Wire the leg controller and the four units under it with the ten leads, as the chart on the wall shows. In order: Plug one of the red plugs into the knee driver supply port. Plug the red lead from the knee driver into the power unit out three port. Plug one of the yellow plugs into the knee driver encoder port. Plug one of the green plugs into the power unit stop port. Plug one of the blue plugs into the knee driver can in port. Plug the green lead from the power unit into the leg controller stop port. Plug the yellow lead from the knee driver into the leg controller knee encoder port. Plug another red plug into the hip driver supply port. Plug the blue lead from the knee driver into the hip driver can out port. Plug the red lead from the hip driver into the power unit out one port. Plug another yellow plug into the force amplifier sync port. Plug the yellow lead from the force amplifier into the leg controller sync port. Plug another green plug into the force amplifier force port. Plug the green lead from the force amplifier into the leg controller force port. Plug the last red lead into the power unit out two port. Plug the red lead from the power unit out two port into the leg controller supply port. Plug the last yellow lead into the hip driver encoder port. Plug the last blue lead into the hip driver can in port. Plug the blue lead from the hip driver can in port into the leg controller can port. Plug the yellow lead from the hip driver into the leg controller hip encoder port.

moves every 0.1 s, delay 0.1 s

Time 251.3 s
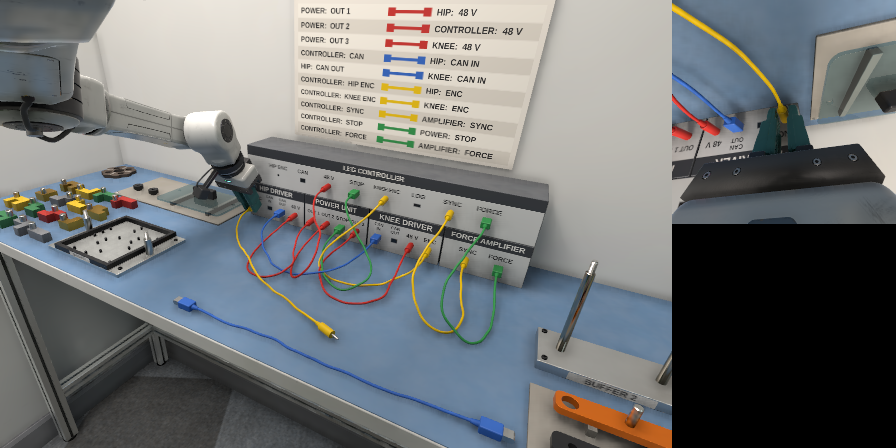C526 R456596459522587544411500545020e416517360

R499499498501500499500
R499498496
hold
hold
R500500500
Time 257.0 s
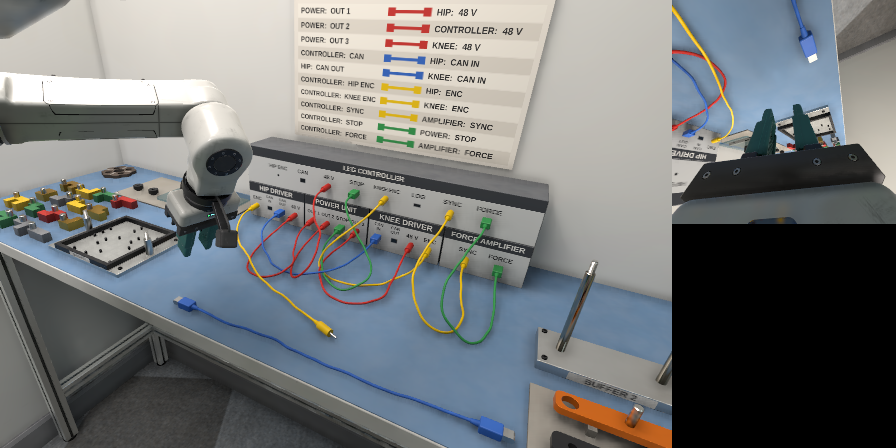C526 R445584386464586535432501426027e393518330

R501508466500482501500
R501512475499484500500e508519494
R500512486499488500500e506510500
R500508494e503503503
hold
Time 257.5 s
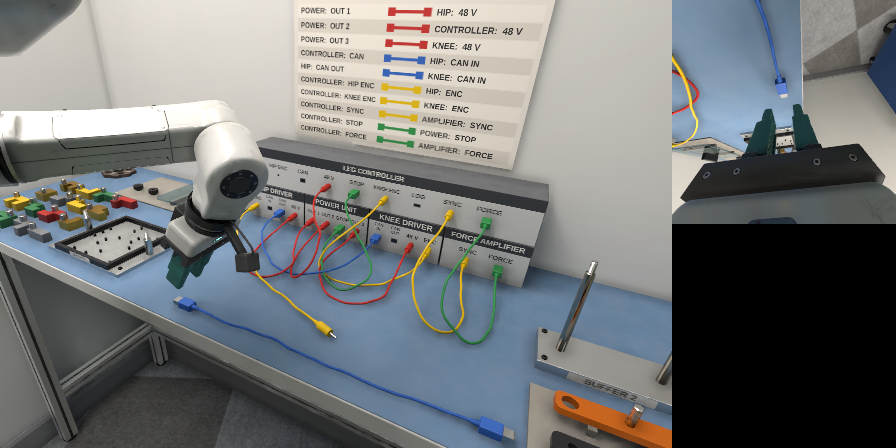C526 R446589371455586522457500410027e396528326

hold
hold
R500510500
R500520501
R501524501500501500500
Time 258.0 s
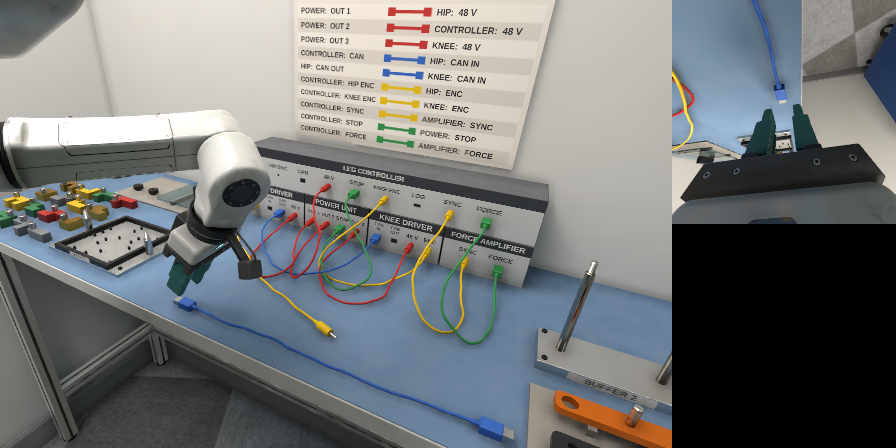C526 R446593371454586521458500409027e397528327

R501523501
R501518500500502500500
R500511500
hold
R500501500
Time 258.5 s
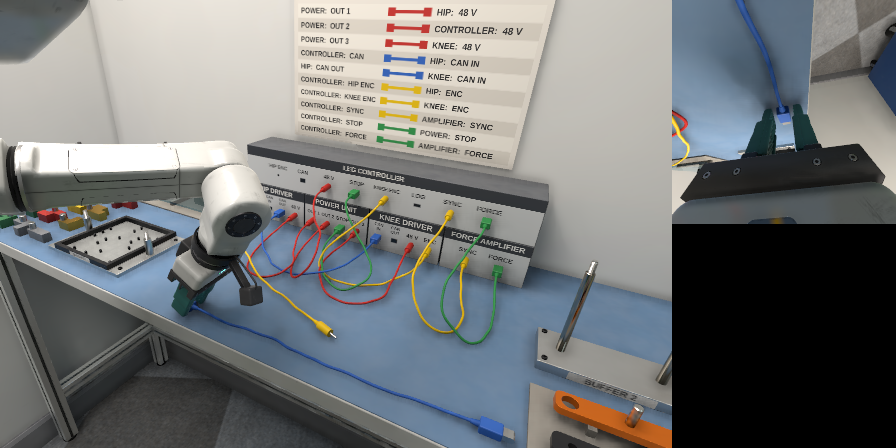C526 R446602371455586522456500410027e398532326

hold
hold
R500500500500500500473
hold
hold
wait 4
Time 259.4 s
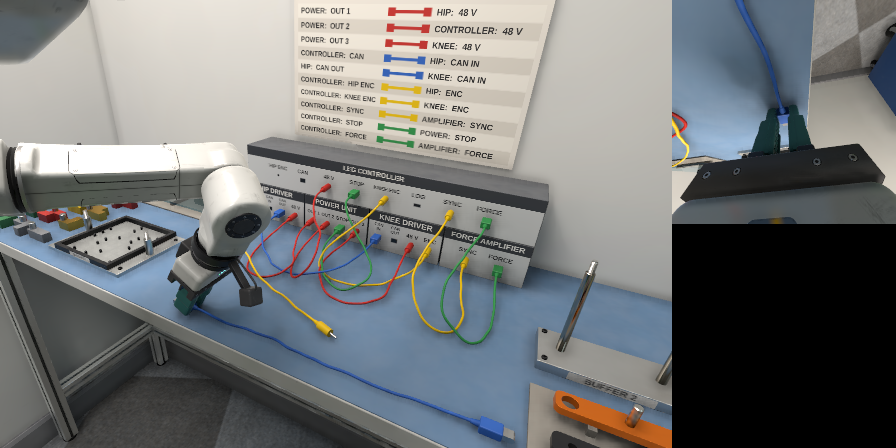C526 R446602371455586522456500410016e398532325

hold
R500494500500501500500
R499485501e495491503
R490479506500505500500e488479501
R478477513500511500500e479467494
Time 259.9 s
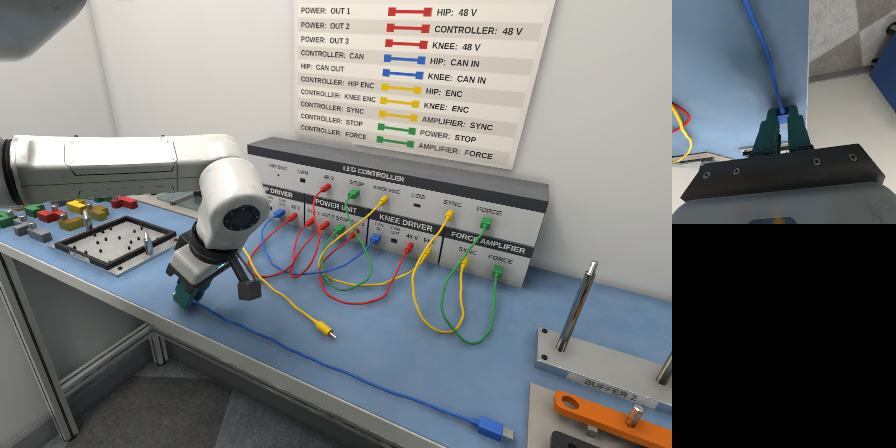C526 R446598372455586523455500411016e397531326

R467478519500515500500e473457487
R460479523500516500500e472453481
R456481525500516500500e474452477
R456482526500516499500e479454476
R457482528500517499500e485456480
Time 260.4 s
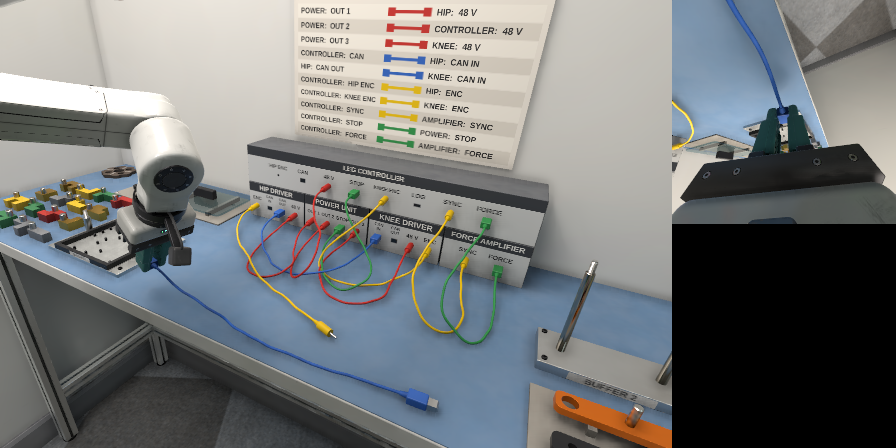C526 R427588382463586534433500426016e386510319

R458483531501517500500e489460484
R460484534501516500500e493464491
R463486536500516500500
R474488540500517500500
R491491545501517500500
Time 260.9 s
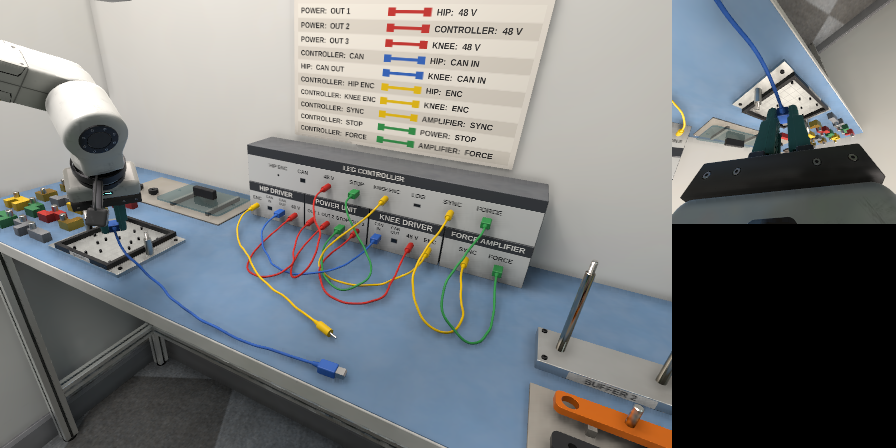C526 R405580398474587543414500449016e380490312

R513496545501516500500e509495531
R532501539500516500500e513501537
R545505532500517500500e514505536
R549507528500517500500e515508534
R549507527500516500500e517508534
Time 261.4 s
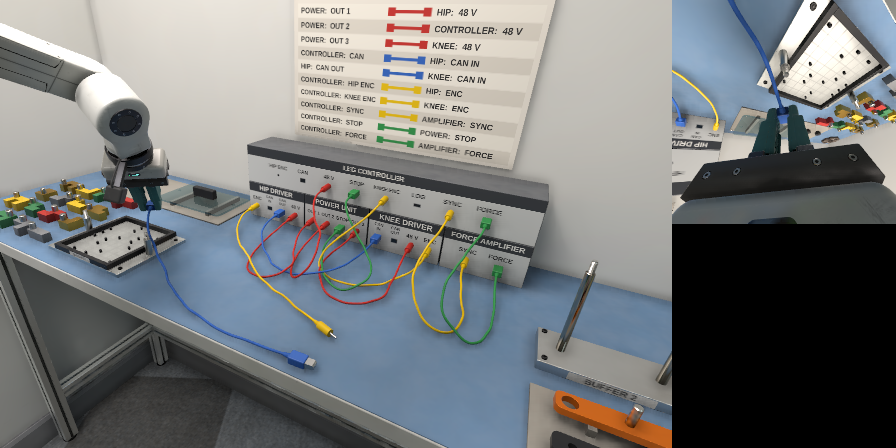C526 R417580419488586549403500477016e385487328

R549506527500516500500e517517529
R549507527500516500500e517523525
R549509527500516499500e521521528
R547513528501517499500e525514532
R544518528501517500500e528516532
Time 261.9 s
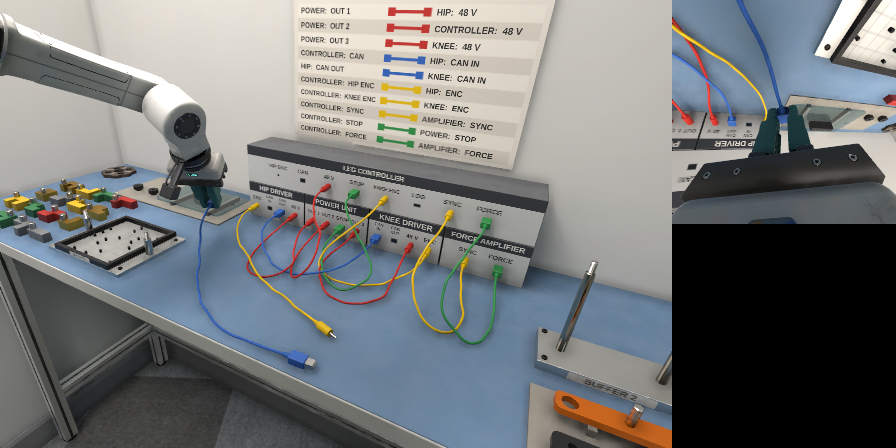C526 R442584435503587550400500506016e394496344

R539521526501516500500
R533522524500516500500
R525519520500516500500
R519514517501516500500
R513508513501513499500
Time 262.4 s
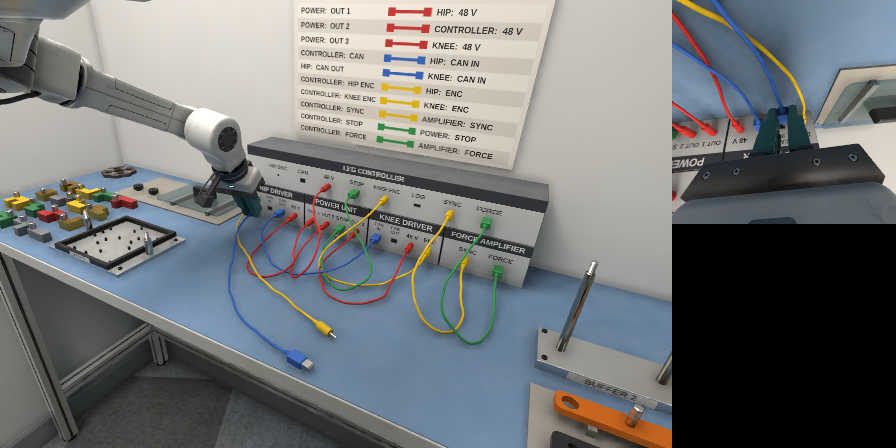C526 R459594448518587547406500535016e407506358

R507503509500508500500
R504500506500504500500
hold
hold
hold
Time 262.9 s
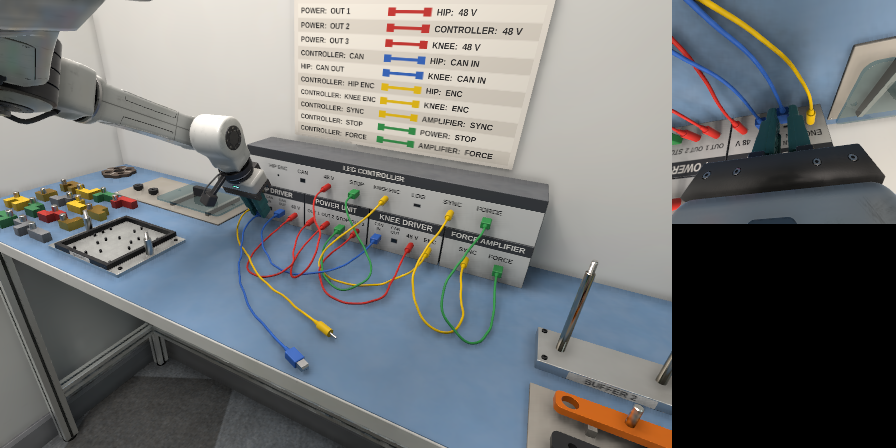C526 R462596451523586545411500545016e411511359

R500499501
R501499503
R502500504
R503500504
R504499506
R504499507e507498506
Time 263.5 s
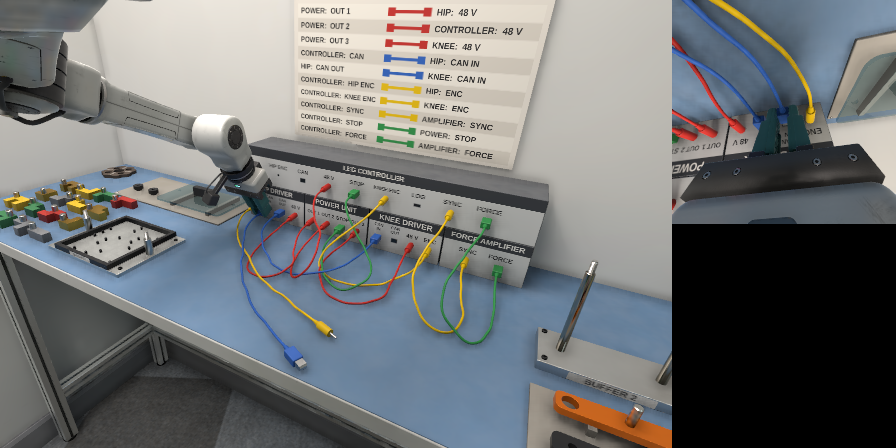C526 R463596453523586545411500545016e413512360

R505499509
R505499510
R505500510
R505500510
hold
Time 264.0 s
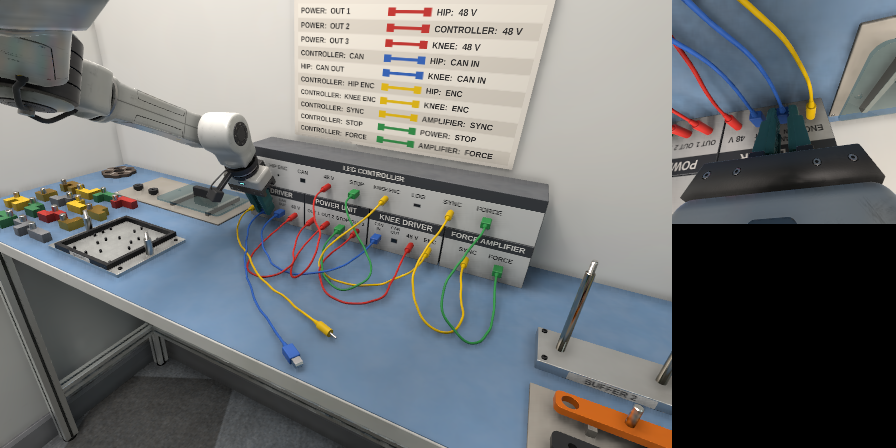C526 R464596455523587543411501545016e416512363

R503499507
R501499503
R500499500
R500499499
R500499499
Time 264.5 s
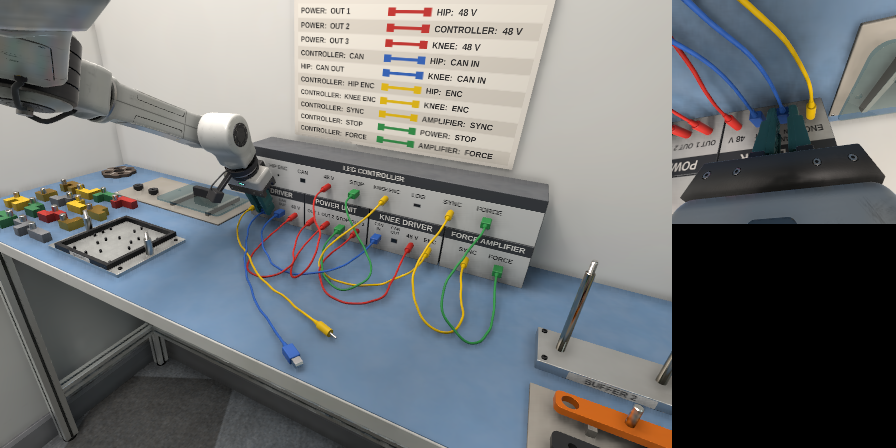C526 R464596455523587544411500545016e415512363

hold
hold
R500499499500500500511
hold
hold
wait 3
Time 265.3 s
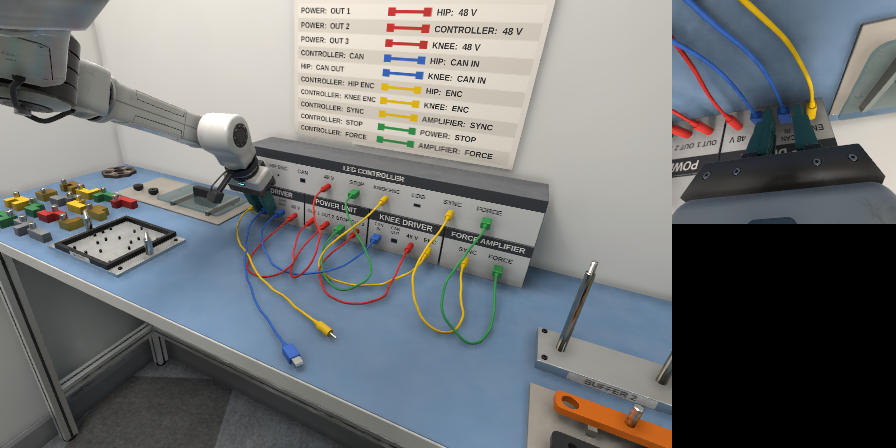C526 R464596455523586545411500545027e415512362

R499495499
R499486496500501500500
R497481488501505500500
R495483477500512500500e477492483
R493488468500516500500e474498477
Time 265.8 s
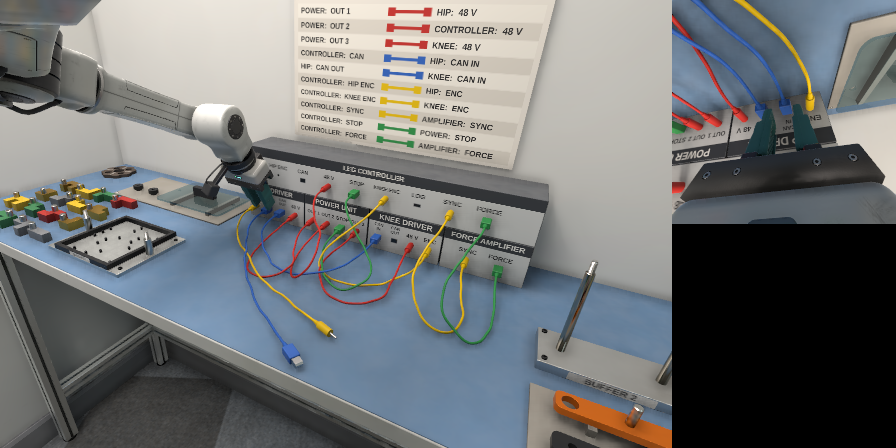C526 R463590452525586544413500549027e412509361

R493491464500519500500e474501474
R494493463500520499500e477504474
R494494463499520499500
R497495462499520500500
R499496461500520500500
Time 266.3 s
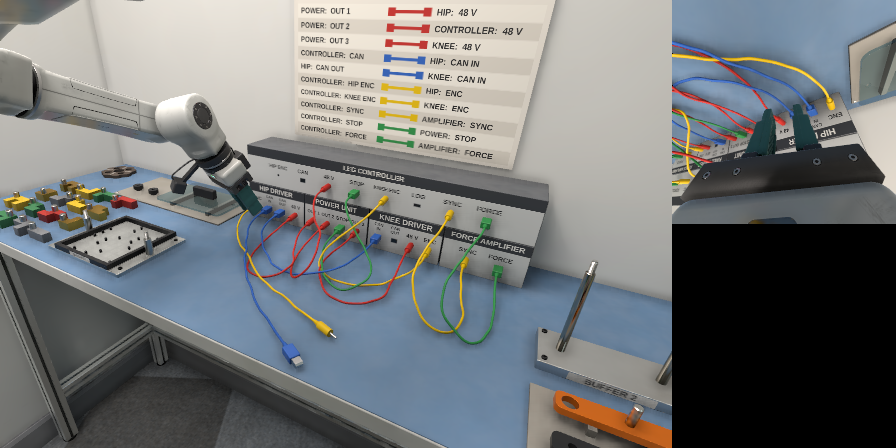C526 R461586433538586533434500575027e399509347

R502496461500520500500
R505497461499520500500e489502482
R508498462499520500500e492500487
R511499462499520500500e493500488
R512500463500519500500e495502490
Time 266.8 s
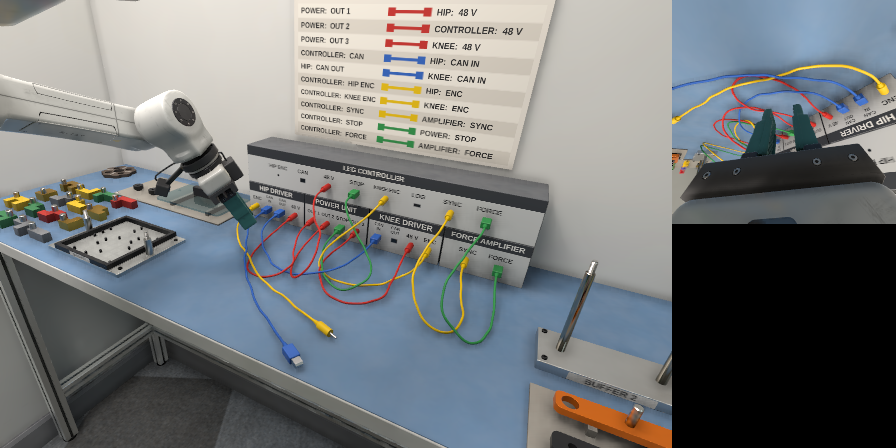C526 R463584413547586518465500594027e393511337

R514500463500519500500e497502493
R515500464499520500500e498502495
R515500464499520500500e499501498
R515500463499520500500e499501498
R514499463500520500500e499499499
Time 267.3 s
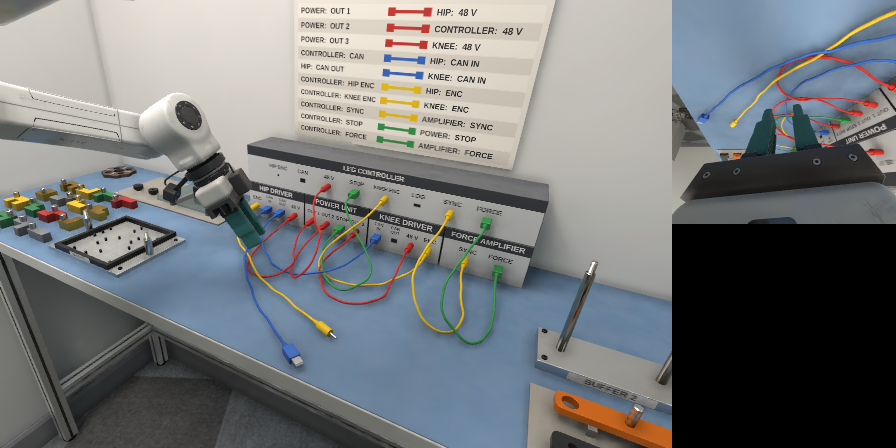C526 R471585394550587500499500600027e392511333

R514499464500520499500e500498501
R514500464499519500500
R514500464499519500500
R513500464500520500500
R513500464500520500500
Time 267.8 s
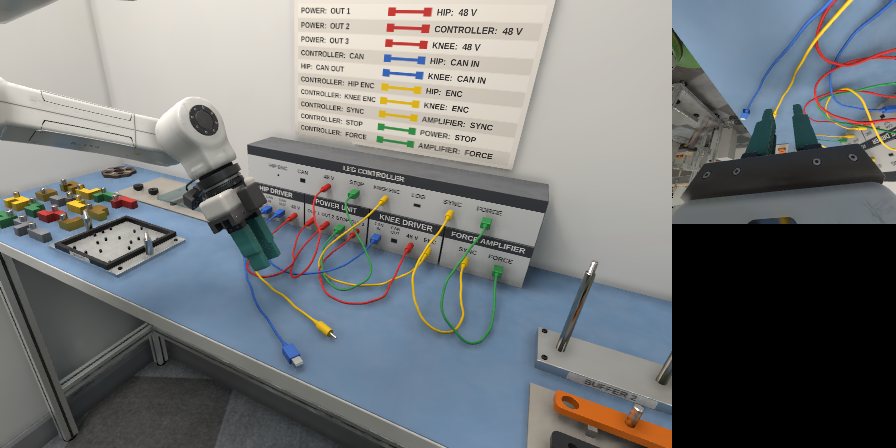C526 R479585376547586483534500594027e392511334

R513500464500520500500
R513500464500520500500e506497512
R513500464500520500500
R513502465499519500500
R512505465499519500500
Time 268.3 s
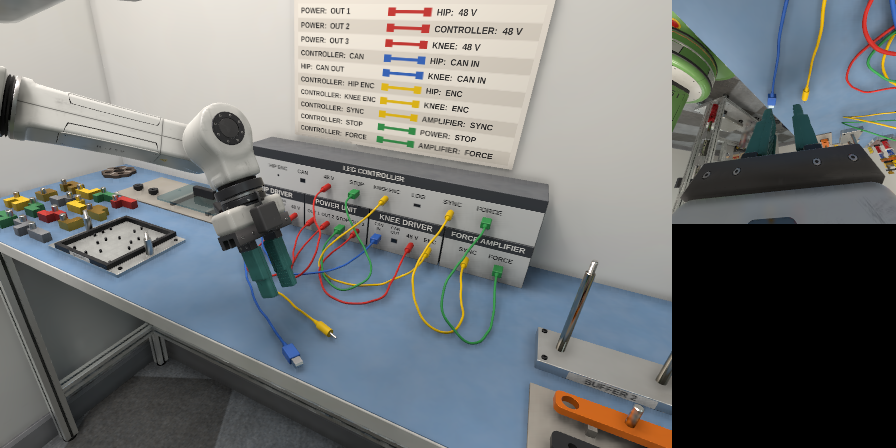C526 R487585357538587468565500576027e394510339

R510509471500518500500
R507512480500515500500
R503511489500510500500
R501506496500505500500
hold
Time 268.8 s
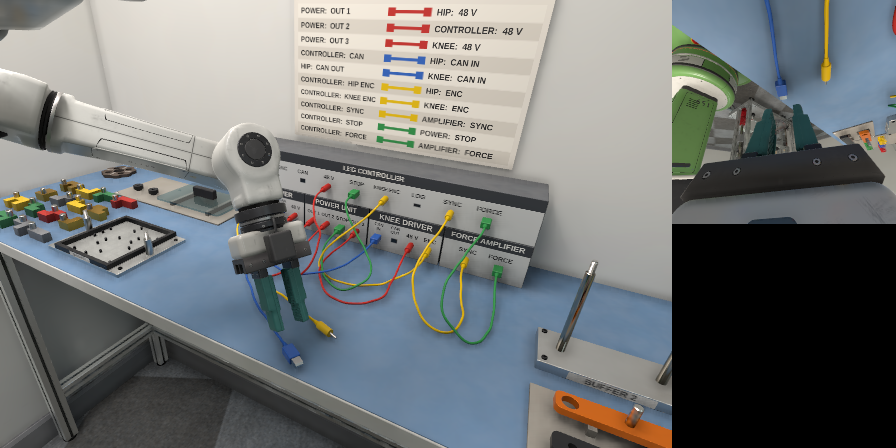C526 R491590346529586459582500557027e399514345

R500500500
hold
R500501500
R500510500
R500519500500501500500e505507502
R500524501500502500500e507511502
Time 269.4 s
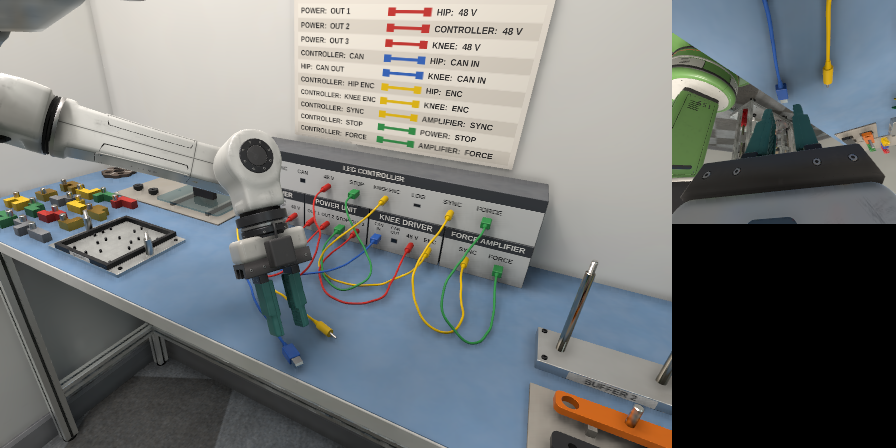C526 R491593346528586458583500556027e400515345

R500523501500502500500e507512501
R500518500
R500511500500501500500
hold
R500501500
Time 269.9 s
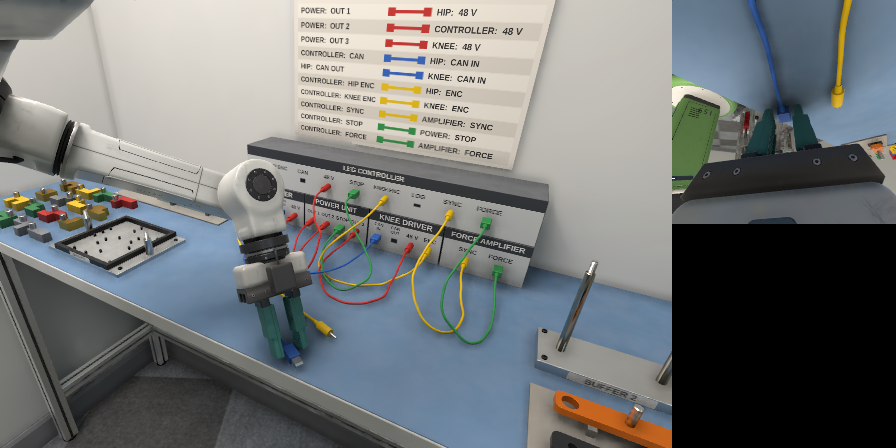C526 R491602347527586457584500554027e403520346

hold
hold
R500500500500500500473
hold
hold
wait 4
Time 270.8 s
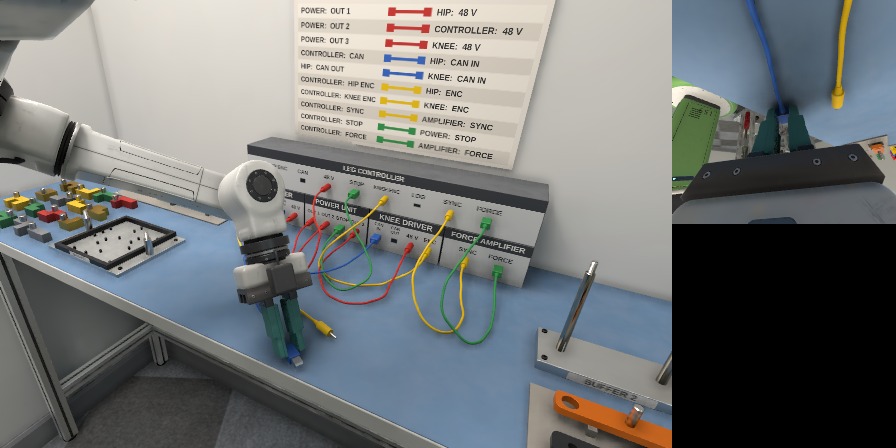C526 R491602347527586457584500554016e403520346

hold
R500494500
R500485501500499500500
R500476505500495500500
R499471510500489500500
R499469515500484500500
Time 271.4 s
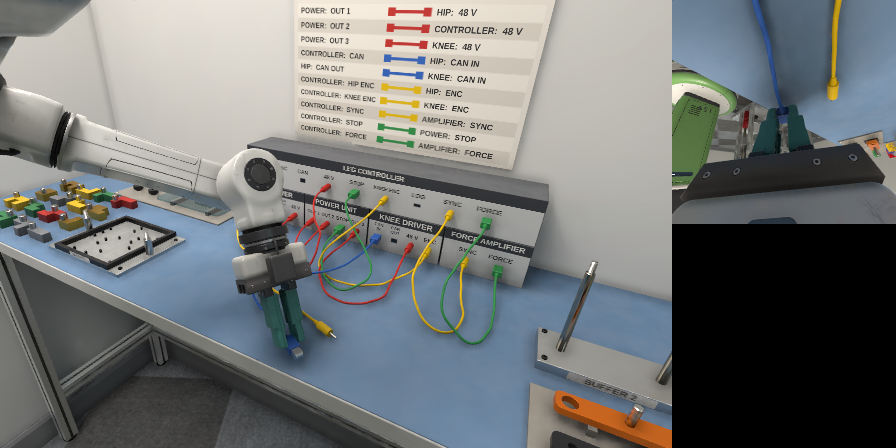C526 R491597348528586458583500556016e402517345

R498470518500481500500
R499470519500481500500e486484489
R498471520500481500500e487483490
R498471520500481500500e488484490
R498471521500480499500e489486489
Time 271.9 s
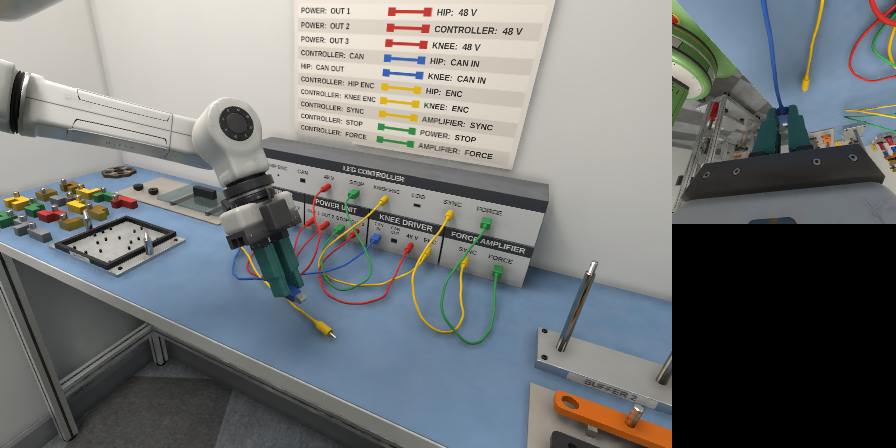C526 R490581357539587469561500579016e395509340

R498472522500480499500
R497474524500481500500
R496478527500481500500
R495482531500481500500
R494487534500481500500e498492499
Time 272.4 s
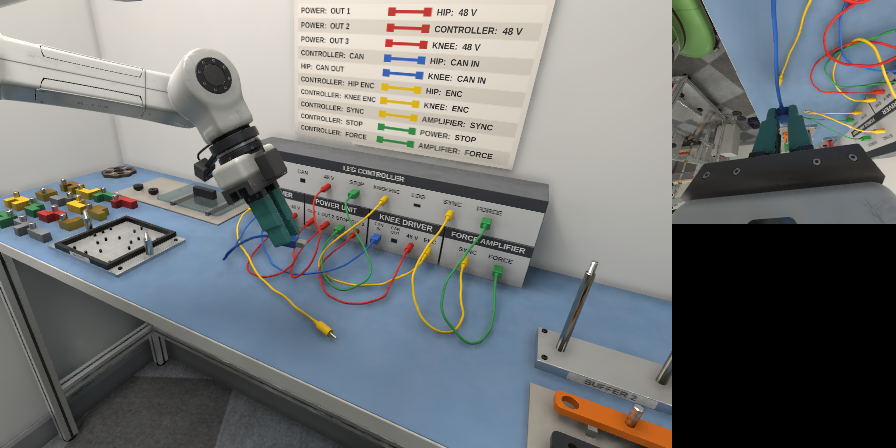C526 R488567369548586485529500596016e390502335

R494492535500481500500e499493501
R494498536500480500500e500496502
R494501536500480499500e501500502
R494502536501481500500e502499504
R493503537501481500500e503498506
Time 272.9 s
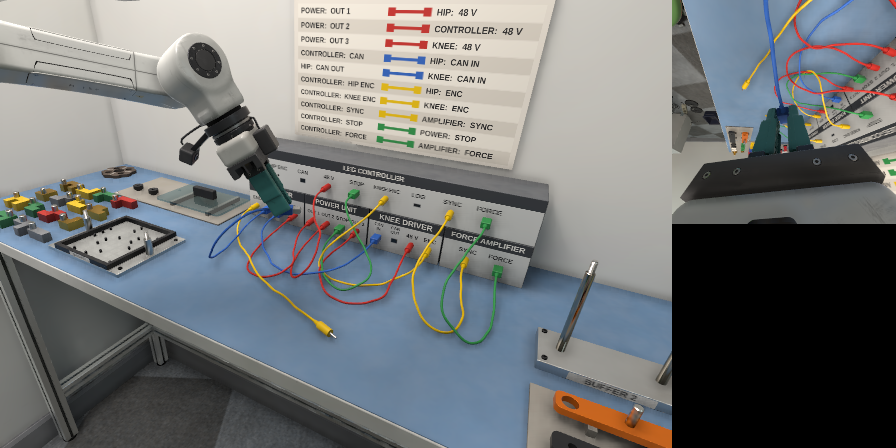C526 R484564387551586502495501600016e390500336

R493503537500480500500
R492504536500480500500
R493504536501481500500
R494504536501481500500
R497505536500480500500e510496516
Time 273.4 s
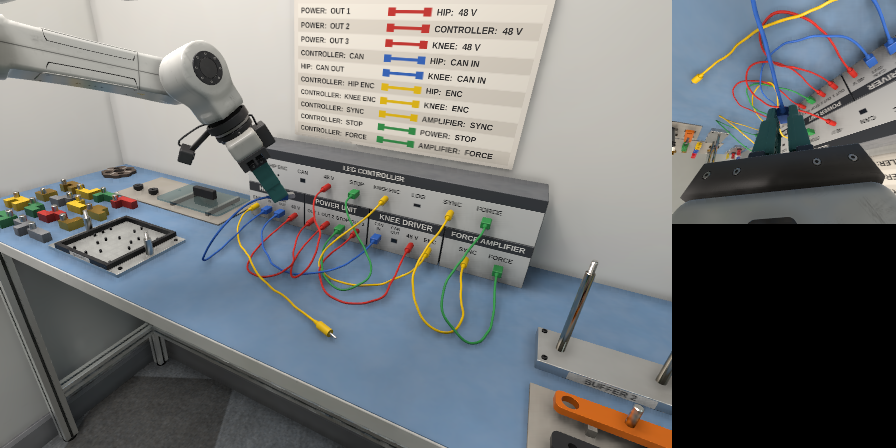C526 R479566406547586520461501592016e392499340

R498506536500480500500e512493519
R501507535500481501500e514494521
R504508534501481501500e517502521
R507508534501481500500e519513519
R509509533501480500500e521516519
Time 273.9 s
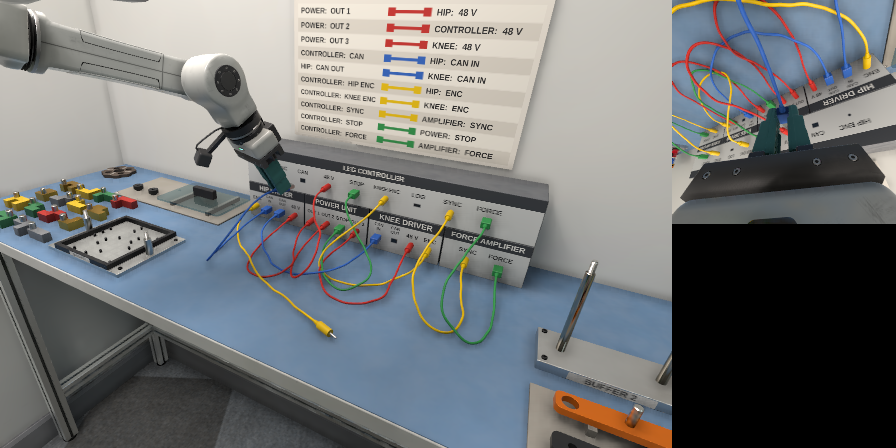C526 R479570425537586534432501573016e399498350

R509509530500481500500e521509520
R508506525500482500500
R506502518500486500500
R505501512500491500500
R503500507
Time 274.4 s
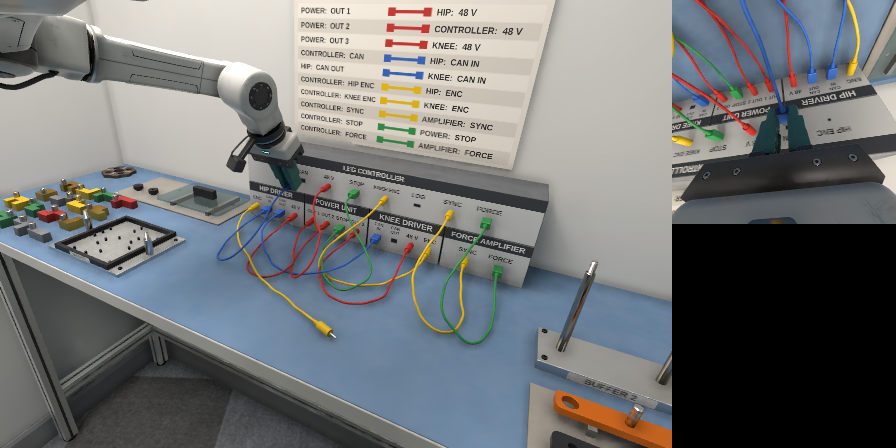C526 R482573439525586544412501548016e408502359

hold
hold
hold
R501500501
R501500502
R502500503
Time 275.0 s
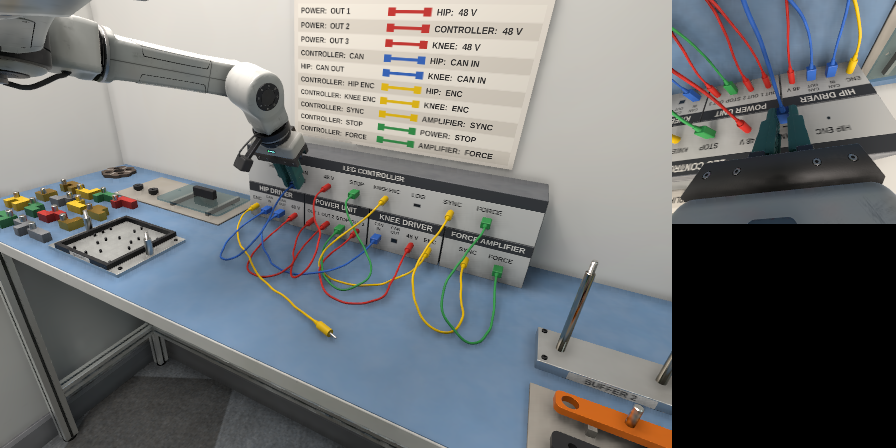C526 R483573441524586545411501545016e410503361

R502500504
R504500506
R505499507
R505499509501500500500
R505499510
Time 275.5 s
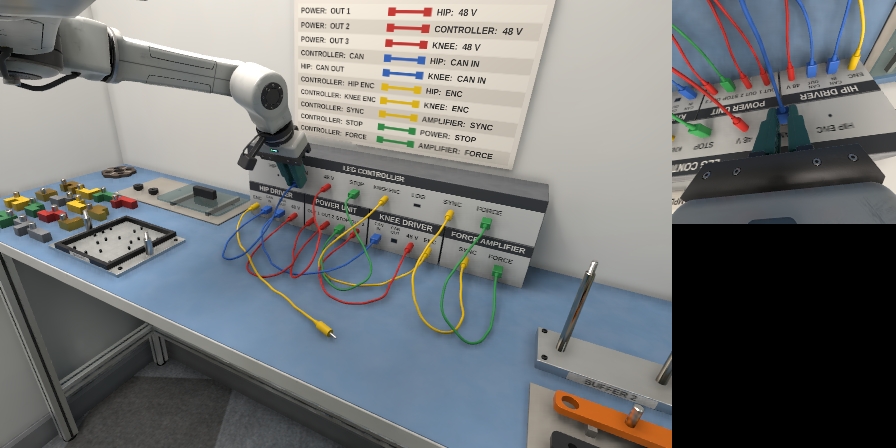C526 R484574444523587544411501545016e412503363

R506499510
R506499510
R504499507
hold
R502499504
R500499500
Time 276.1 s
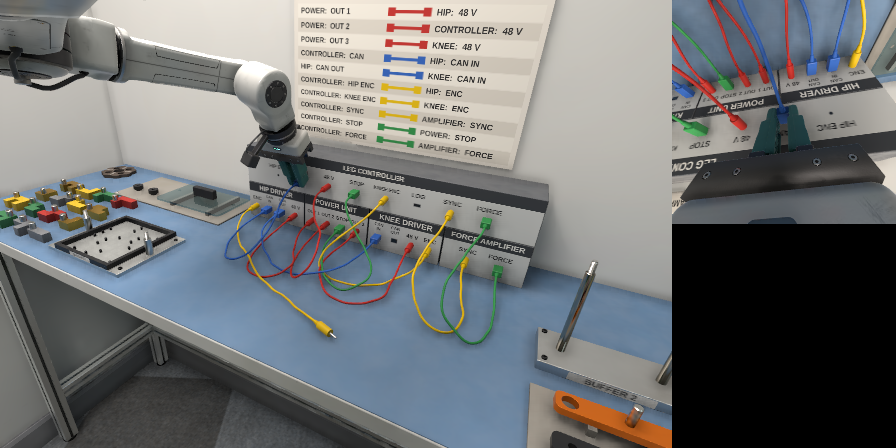C526 R485574445522587543411501545016e414503364

R500499499
Re499497500
hold
hold
hold
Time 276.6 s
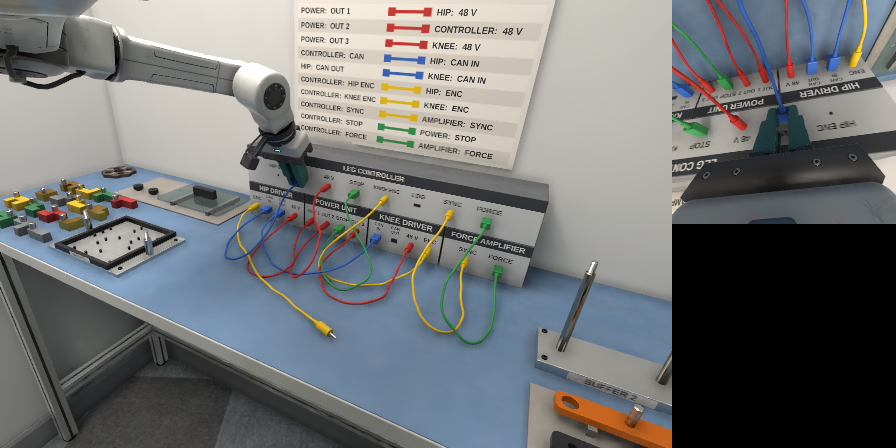C526 R485574445523586545411500545016e413502364

R500499500500500500510
R500499500500500500507
hold
hold
hold
hold
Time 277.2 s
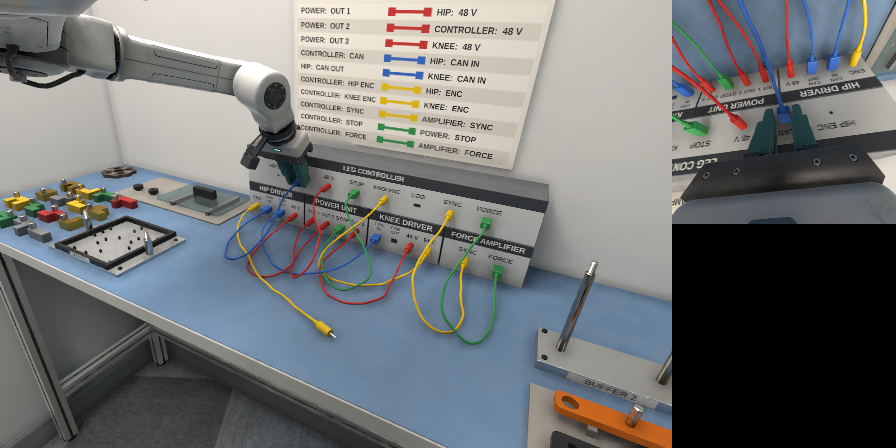C526 R485573445523586545410500545023e413502364

R499495498500501500500
R498486495500502500500
R497482489501505500500
R495484480500511500500
R494490472500516500500
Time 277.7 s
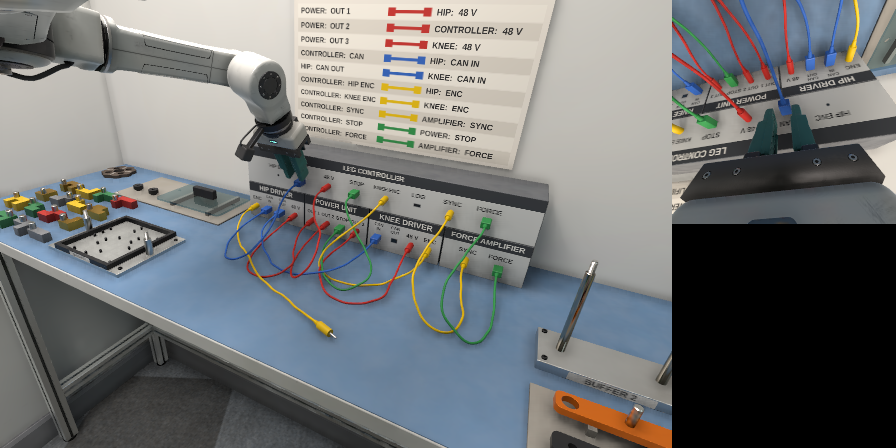C526 R484568442525586544413500549023e410500362

R493493469500518500500
R494495468500519500500e479499479
R494496468499520500500
R495498467499520500500
R497500467499519500500
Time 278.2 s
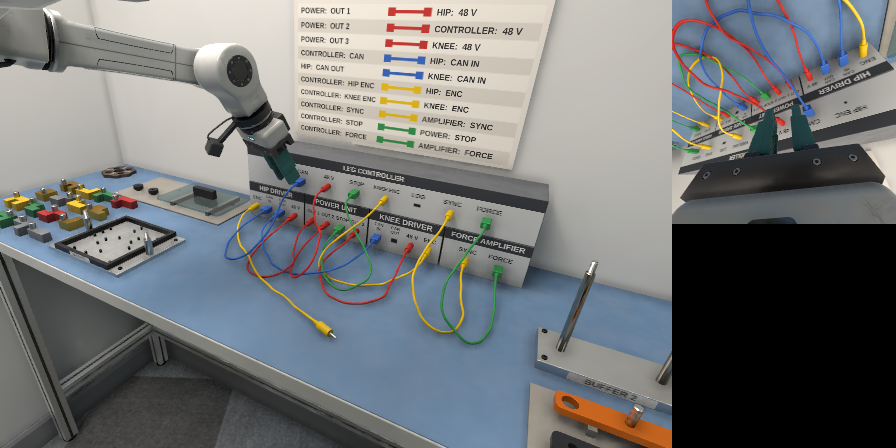C526 R481565426538586533434500575023e400500352

R499502467500519500500
R501504467500520500500e491507485
R504506466500520500500e493506488
R507507468500519500500
R509509468499519500500
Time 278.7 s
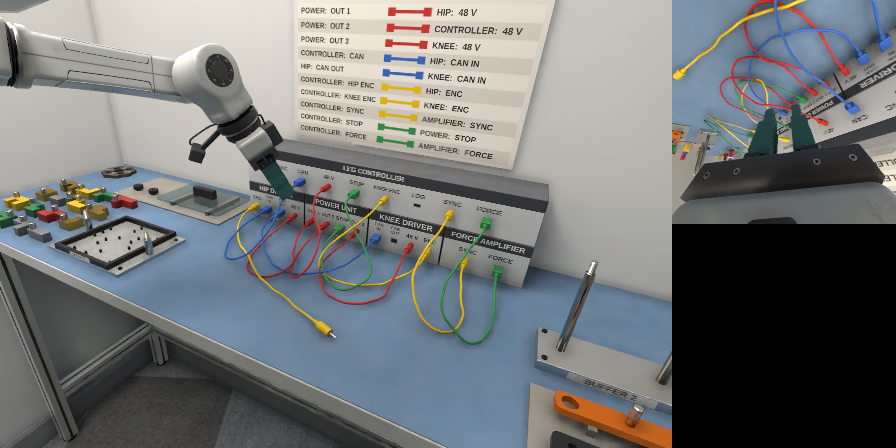C526 R483567408547586519464500593023e395503343

R510510469499520500500
R511511470500520500500
R511511471500519500500
R512511471499519500500e504507503
R512511471499519500500e505505505
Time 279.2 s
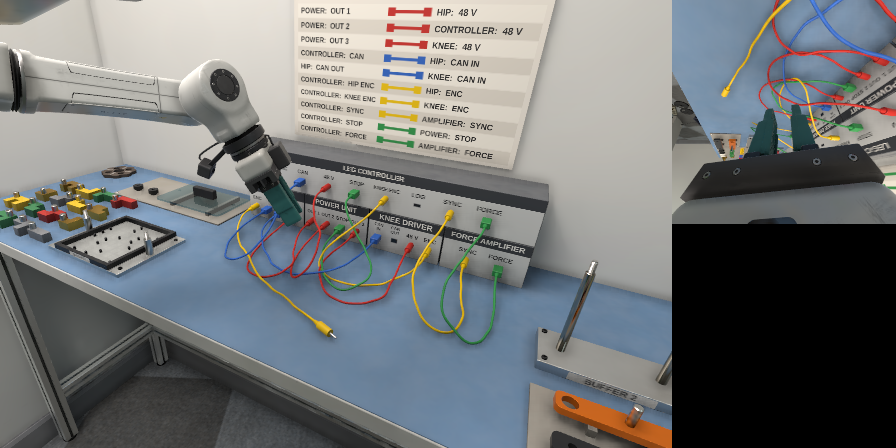C526 R488572393551586501498500600023e395509341

R512512471500519500500e506506505
R511512470500519500500e506507505
R511512470500520500500
R511511471500520500500
R511511471500519500500
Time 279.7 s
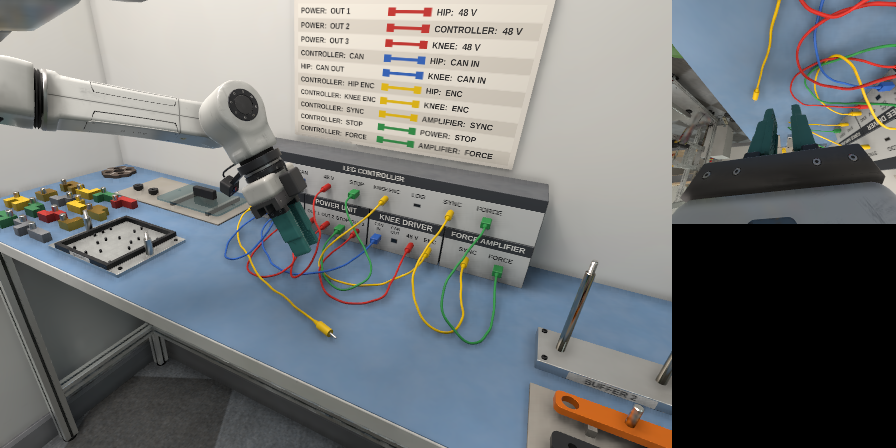C526 R495579378548586483533500594023e398512344

R510512472500519500500
R510513472500519500500
R510515473500519500500e514505513
R508516476500518501500
R505516483500515501500
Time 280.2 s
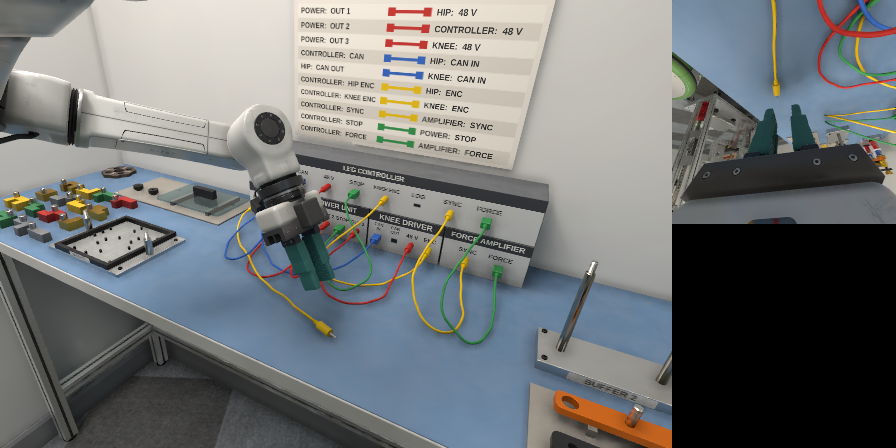C526 R501586363539586468563500578023e403516349

R503512490500510500500
R501506496
R500501499500501500500
hold
hold
R500510501
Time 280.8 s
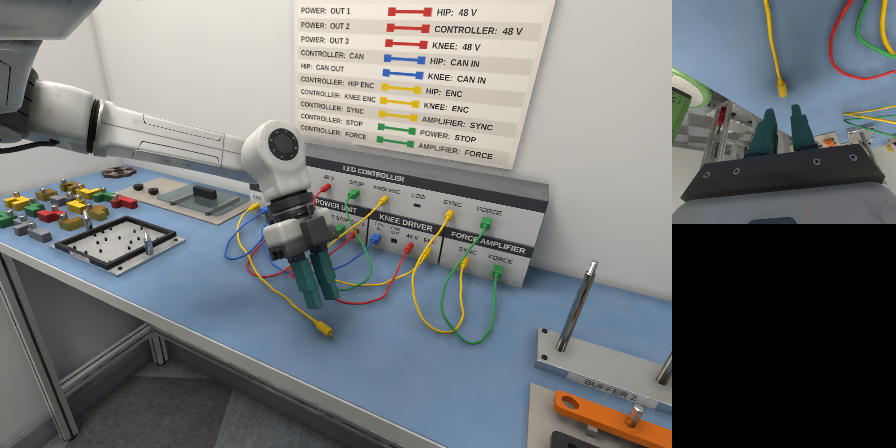C526 R502590360535586464572500569023e407518352

R500520501500501500500
R500525500
R501523499
R501517500
R500511500500501500500
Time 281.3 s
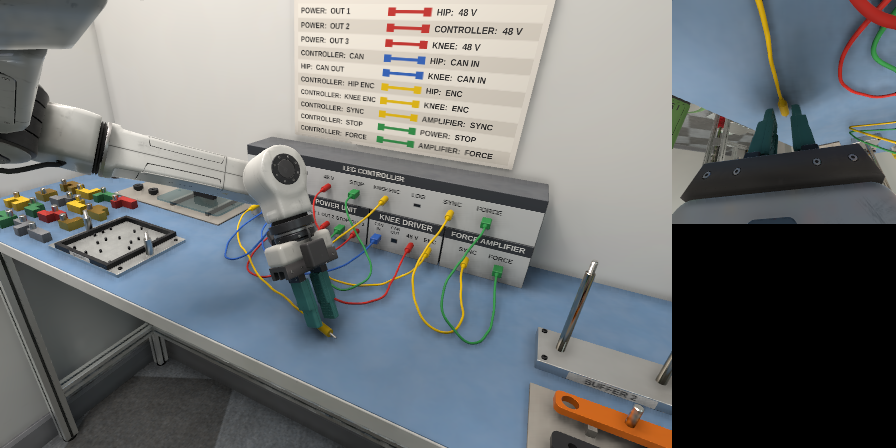C526 R502600360535586463573500569023e409524351

R499505500
hold
hold
R501499500500500500477
hold
R500500500
